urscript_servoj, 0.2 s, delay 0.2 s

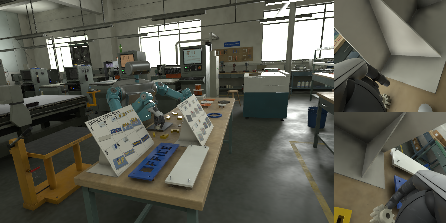R joints 63 16 -26 97 20 -102 28, 626 -174 100, 0 0 -100, 100 0 0, 20, tips 15 20 124, 15 66 125, 7 45 62. L joints 58 47 -38 116 42 -88 44, 559 249 64, 1 -1 -100, -100 2 -1, 60, tips 15 4 124, 15 -98 126, 6 -44 74. Torso joints 208. Base. Camera 1690 -970 518, -75 62 -23, 64 76 -6
servoj([1.1036, 0.2735, -0.4565, 1.6958, 0.3546, -1.7862, 0.4824]) # right
rq_move(201) # right
set_thumb([0.015, 0.020, 0.124]) # right
set_index([0.015, 0.066, 0.125]) # right
set_middle([0.007, 0.045, 0.062]) # right
servoj([1.0170, 0.8241, -0.6685, 2.0232, 0.7351, -1.5423, 0.7618]) # left
rq_move(96) # left
set_thumb([0.015, 0.004, 0.124]) # left
set_index([0.015, -0.098, 0.126]) # left
set_middle([0.006, -0.044, 0.074]) # left
set_torso([0.208])
set_base([0.000, 0.000, 0.0000])

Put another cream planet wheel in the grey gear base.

rq_move(240) # right
set_thumb([0.016, 0.030, 0.122]) # right
set_index([0.017, 0.057, 0.123]) # right
servoj([1.0950, 0.7001, -0.6996, 1.7933, 0.4987, -1.7120, 1.0291]) # left
rq_move(95) # left
set_middle([0.006, -0.044, 0.073]) # left
set_base([0.000, 0.000, 0.0001])
